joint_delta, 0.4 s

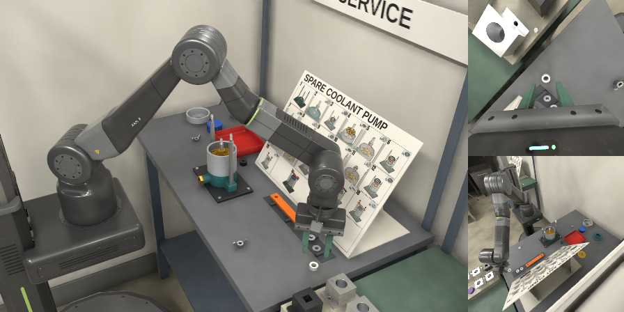R joints 37 55 65 0 60 -88, 508 -424 63, 0 0 -100, -77 64 0, 40. Torso joints 466. Base. Camera -43 -1059 873, 38 74 -55, 89 -46 0

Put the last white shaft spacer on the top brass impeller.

R500510498501493505500 B500500500
